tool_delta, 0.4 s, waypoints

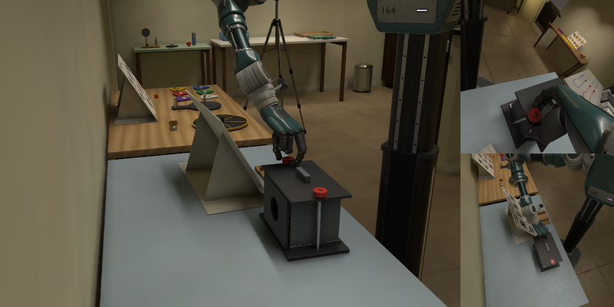R 140 409 1114, -1 100 0, 73 1 -68, 36, tips 15 21 124, 24 72 125, 7 72 126, -10 40 66, -22 39 60. Base. Camera 575, -1 33 94, 100 2 0

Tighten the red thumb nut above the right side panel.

R500502500499500401501t500500500i500500500r500500500l500500500 B500499500
